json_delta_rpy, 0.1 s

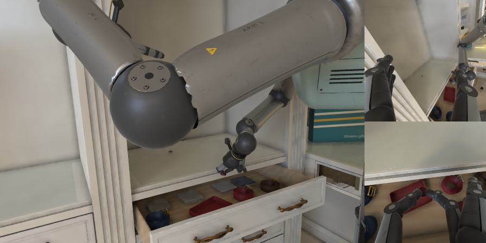R 365 -326 191, 41 -55 -73, -76 -65 6, 7, tips 0 -16 145, 23 89 140, 0 8 147, -23 89 140. L 550 56 703, -4 -100 -8, -93 7 -37, 126, tips 0 76 145, 23 -74 147, 0 -74 147, -23 -74 147. Camera 190 712 627, 33 -92 -19, -94 -33 -4

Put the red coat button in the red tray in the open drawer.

{"right": {"position": {"x": 5.0, "y": 9.4, "z": -20.2}, "rotation": {"roll": 0.4, "pitch": 1.9, "yaw": 0.2}, "grip": 0.00}, "left": {"position": {"x": -0.1, "y": 0.6, "z": 0.0}}}
